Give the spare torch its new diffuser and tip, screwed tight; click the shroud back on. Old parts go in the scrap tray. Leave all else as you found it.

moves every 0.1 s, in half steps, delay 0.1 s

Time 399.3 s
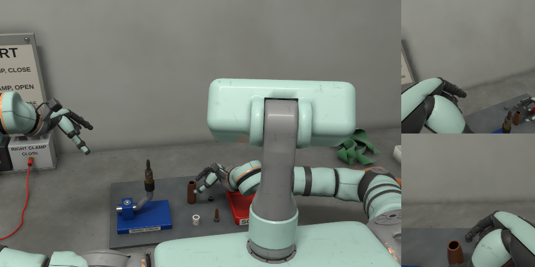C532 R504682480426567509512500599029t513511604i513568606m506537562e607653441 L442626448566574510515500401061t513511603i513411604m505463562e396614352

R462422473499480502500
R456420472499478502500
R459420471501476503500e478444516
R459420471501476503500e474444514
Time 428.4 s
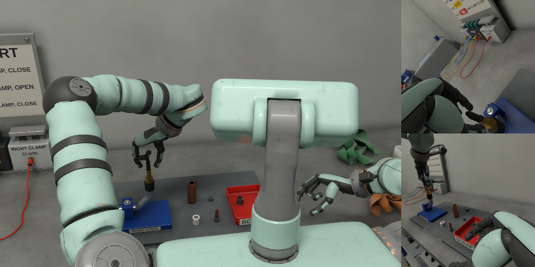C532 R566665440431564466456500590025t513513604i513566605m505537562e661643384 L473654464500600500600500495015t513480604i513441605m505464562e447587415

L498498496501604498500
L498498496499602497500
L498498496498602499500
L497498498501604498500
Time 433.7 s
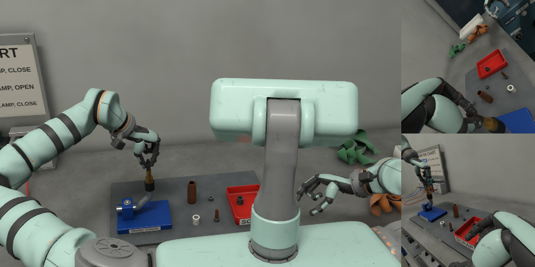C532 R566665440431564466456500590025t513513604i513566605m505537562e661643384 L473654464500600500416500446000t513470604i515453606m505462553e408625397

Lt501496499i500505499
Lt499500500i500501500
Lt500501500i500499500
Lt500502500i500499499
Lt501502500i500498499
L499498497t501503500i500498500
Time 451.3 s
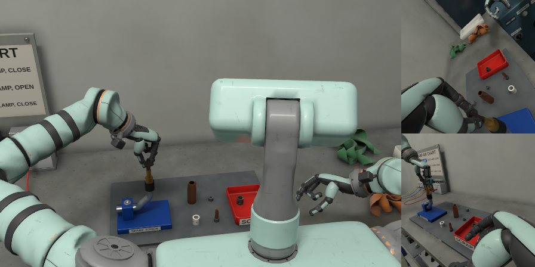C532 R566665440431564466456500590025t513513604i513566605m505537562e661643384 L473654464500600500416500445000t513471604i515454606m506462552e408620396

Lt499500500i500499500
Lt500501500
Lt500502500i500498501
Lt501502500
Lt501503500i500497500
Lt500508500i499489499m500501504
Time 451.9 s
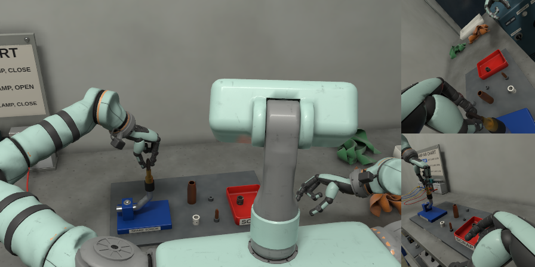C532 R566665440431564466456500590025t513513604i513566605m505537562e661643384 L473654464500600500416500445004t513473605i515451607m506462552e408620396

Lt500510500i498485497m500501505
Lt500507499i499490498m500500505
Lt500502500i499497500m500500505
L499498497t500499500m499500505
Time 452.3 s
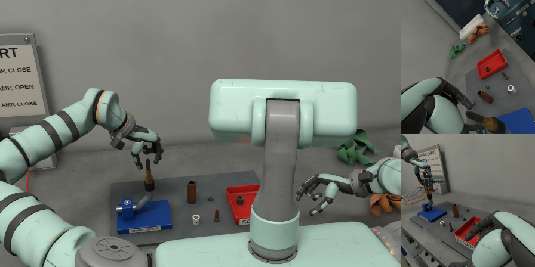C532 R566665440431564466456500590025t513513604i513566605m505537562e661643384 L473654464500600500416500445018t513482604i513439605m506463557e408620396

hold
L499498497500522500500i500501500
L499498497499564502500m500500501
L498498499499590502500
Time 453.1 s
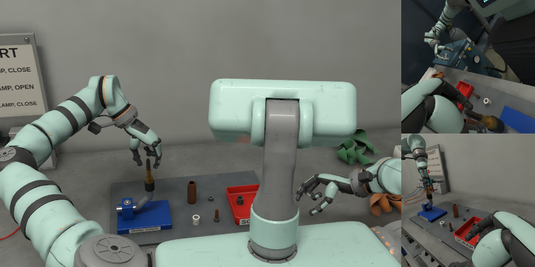C532 R566665440431564466456500590025t513513604i513566605m505537562e661643384 L472654464500600500402500522016t513481605i513441606m505463562e417620408

L500496496499600502500
L500496496499600502500
L501496498501598503500
L499496497501598503500
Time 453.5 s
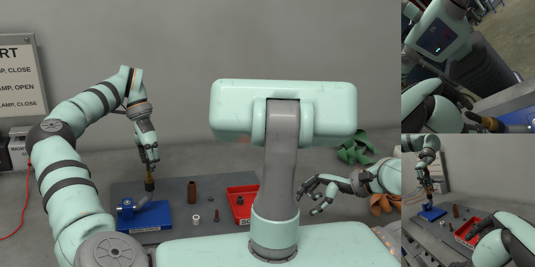C532 R566665440431564466456500590025t513513604i513566605m505537562e661643384 L473654464501600500453501588016t513481605i513441606m505463562e434611418

L498494496501600503500
L498494496501600503500
L498496496501598503500
L498496496501598503500
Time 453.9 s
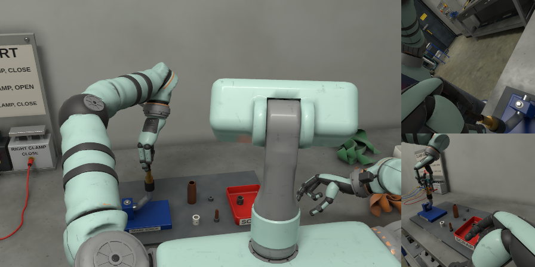C532 R567665440431564466456500590025t513513604i513566605m505537562e661643384 L473654464501600500517500599016t513481605i513441606m505463562e450599422

L497496498501600503500
L497498498502600501500
L498498496502598501500
L498496496500598500500
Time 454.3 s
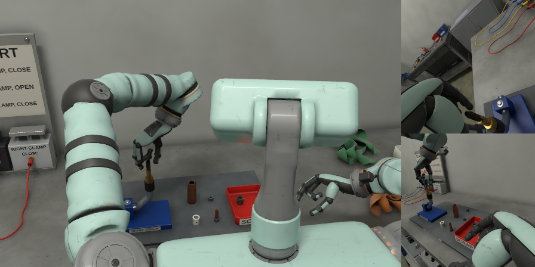C532 R567665440431564466456500590025t513513604i513566605m505537562e661643384 L473654464500600500586500551016t513481605i513441606m505463562e453590419

L498496496500596500500e460484477
L498496496500596500500
L497498498501598498500
L499498497501574498500
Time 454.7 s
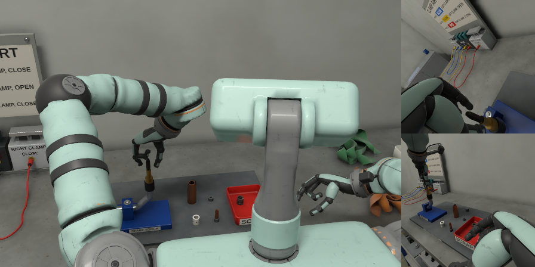C532 R566665440431564466456500590025t513513604i513566605m505537562e661643384 L473654464499600499597500478016t513481605i513441606m505463562e445585413

L499496497500534500500
hold
hold
hold
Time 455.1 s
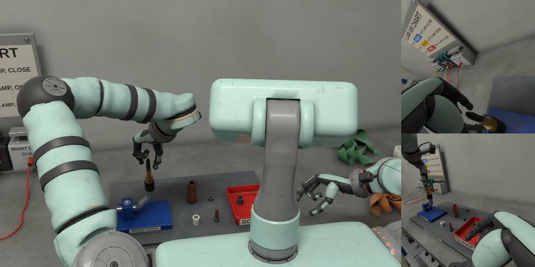C532 R566665440431564466456500590025t513513604i513566605m505537562e661643384 L473654464499600500589500454016t513481605i513441606m505463562e439584409

Lt500495500i500506500
L498496496
Lt500495500i500506500
Lt500495500i500506500
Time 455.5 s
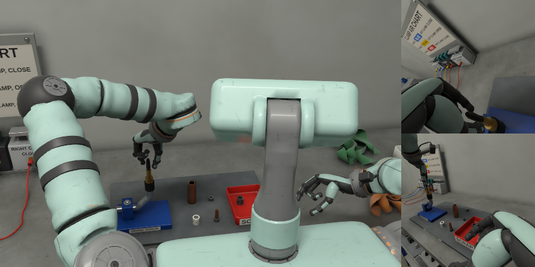C532 R566665440431564466456500590025t513513604i513566605m505537562e661643384 L473654464499600500589500455011t513477605i513444606m505463562e439584409

Lt500495500i501506500
Lt500495500i501507500
Lt500495500i501507500
Lt500495500i500502499
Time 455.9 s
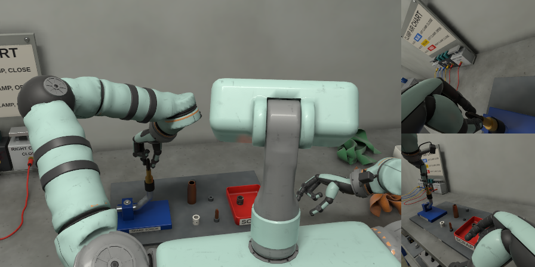C532 R566665440431564466456500590025t513513604i513566605m505537562e661643384 L473654464499600500589500455002t513471605i514451606m505463562e439584409

Lt500499500i500504499
Lt500495498i501509497
Lt501491496i502512495m500500497
Li502511496
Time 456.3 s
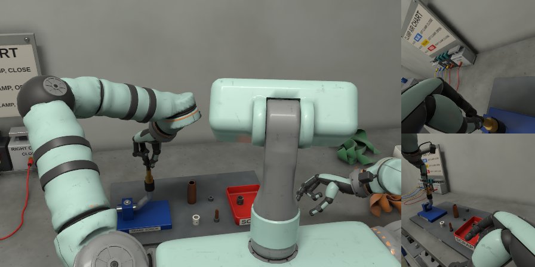C532 R566665440431564466456500590025t513513604i513566605m505537562e661643384 L473654464499600500589500455000t513471605i514454606m505463562e439584409

Lt501490496
L503496495t501490497m500500497
L503496495501478498500
L503496495501438498500t501490497m500500497
L503496495500410500500
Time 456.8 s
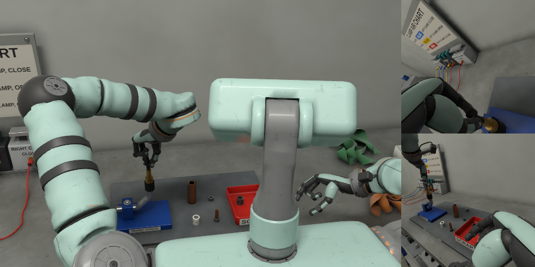C532 R566665440431564466456500590025t513513604i513566605m505537562e661643384 L472654464500600500592500461000t513471604i514454606m505463557e440584410

L502496497500400500500i501509496m500500498
L502496497500400500500
L502496497502402501500m500500498
L502498497502400501500
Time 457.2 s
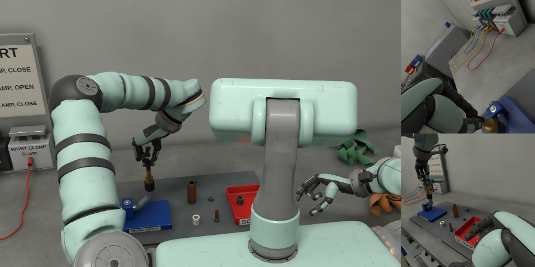C532 R566665440431564466456500590025t513513604i513566605m505537562e661643384 L472654464500600500595500531000t512471604i514454606m505463555e450587416

L504498498500400500500
L504498498500400500500
L503498499500400500500e483546515
L503498499500402500500
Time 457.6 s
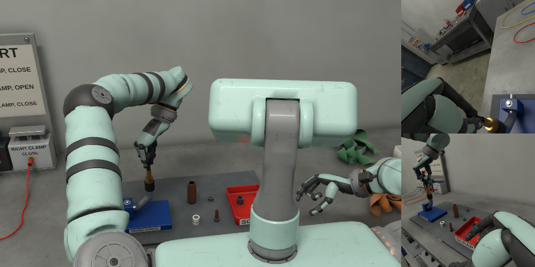C532 R566665440431564467456500590025t513513604i513566605m505537562e661643384 L473654463500600500547500588000t513471604i514455606m505463554e453594421

L501498498501400498500
L500498500501400498500
L500498500500400500500
L500498500500400500500
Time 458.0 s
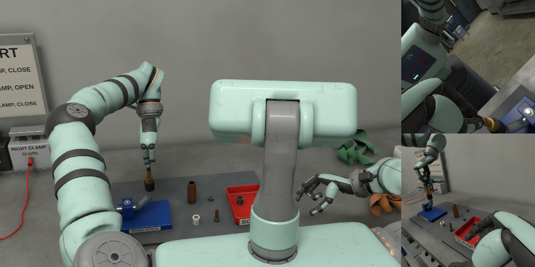C532 R566665440431564467456500590025t513513604i513566605m505537562e661643384 L473653463500600500474500596000t513471604i514454606m505463554e442605421

L498498499501400498500
L498498499501400498500e423556457
L498498499499400497500
L496498500502398497500t503490497i501508497m500499499
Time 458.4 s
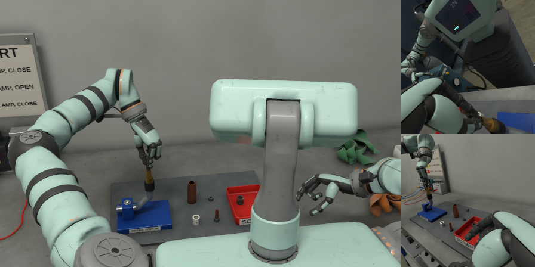C532 R566665440431564466456500590025t513513604i513566605m505537562e661643384 L473653463498600500420499560000t513471604i514455606m505463554e424616413

L497500498502398497500
L497500498501400498500
L497498498501400498500
L497496498502422497500
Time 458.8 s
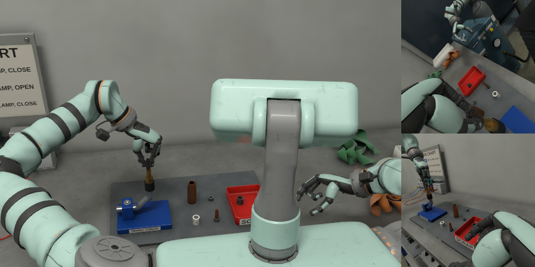C532 R567665440431564466456500590025t513513604i513566605m505537562e661643384 L473653464498600500402498478000t513472605i514455606m505462553e411622401

L498492496502464497500
L498486496501490498500
L498482496
L498478496
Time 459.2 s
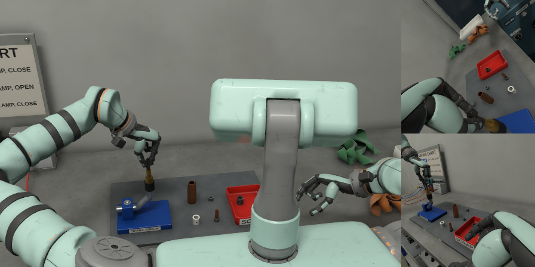C532 R566665440431564466456500590025t513513604i513566605m505537562e661643384 L473652464500600500416500445001t514472605i514456606m505462553e408620396

L499474497
L499478497
L501486498
hold
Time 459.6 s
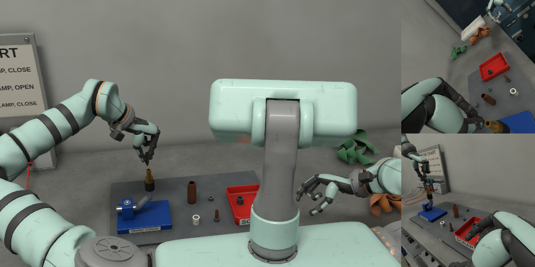C532 R566665440431564466456500590025t513513604i513566605m505537562e661643384 L473648463500600500416500445001t514472605i514456606m505462553e408619396

hold
hold
L528500501
L561502506
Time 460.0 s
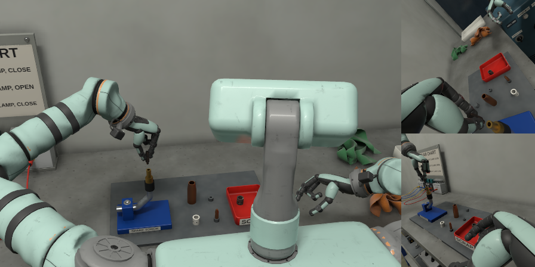C532 R566665440431564466456500590025t513513604i513566605m505537562e661643384 L474647464500600500416500445001t514472605i514456606m505462553e408618396

L584504509t500488497i501506498
L600506512500502500500
L603514509503506499500
L603522509507510500500
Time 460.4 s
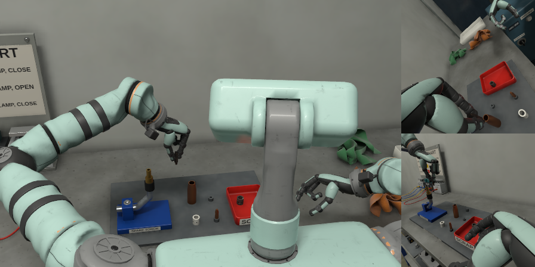C532 R566665440431564466456500590025t513513604i513566605m505537562e661643384 L490649466499600500416499446001t514472605i515456606m505462553e417619407

L597532508511518502500
L593542507515526503500
L582548505517530504500
L572552503517532504500
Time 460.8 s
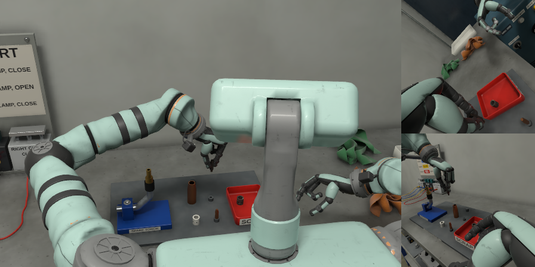C532 R566665440431564466456500590025t513513604i513566605m505537562e661643384 L515658469498600508408501461001t514472605i515456606m505462553e431623418

L563552502518534502500
L560552503518534502500
L559552505517532504500
L557552503517532504500
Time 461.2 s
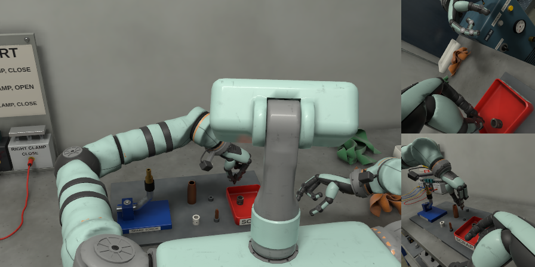C532 R566665440431564466456500590025t513513604i513566605m505537562e661643384 L528669470498598519402502482001t514472605i515456606m505462553e442630424

L548544503517528504500
L537534502513522501500
L520518499507512500500
L504502498
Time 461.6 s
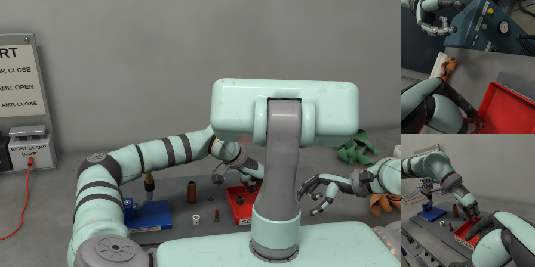C532 R567665440431564466456500590025t513513604i513566605m505537562e661643384 L540679472501596530400500503001t514472605i515456606m505462553e452636427

hold
hold
L502518497
L506538494
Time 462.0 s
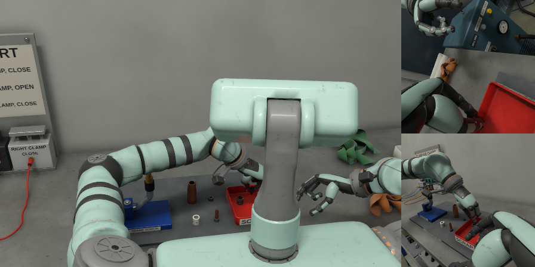C532 R566665440431564466456500590025t513513604i513566605m505537562e661643384 L540680472501595531400500505001t514472605i515456606m505462553e452637427

L503542495
L499536497e506516499
L499528497
L499518497
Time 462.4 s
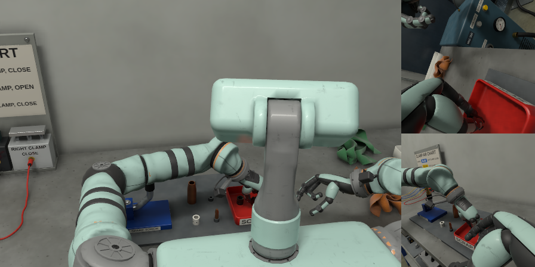C532 R567665440431564466456500590025t513513604i513566605m505537562e661643384 L541690471501595531400500505001t514472605i515456606m505462553e453641426

L499506497
L497500498
hold
hold
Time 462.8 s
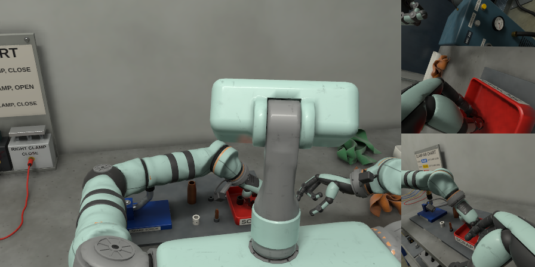C532 R567665440431564466456500590025t513513604i513566605m505537562e661643384 L541692471502595531400500505001t514472605i515455606m505462553e454643426

Lt501491497i500505498
Lt500497499i500502499
Lt500501500i500499500
Lt500501500i500498501
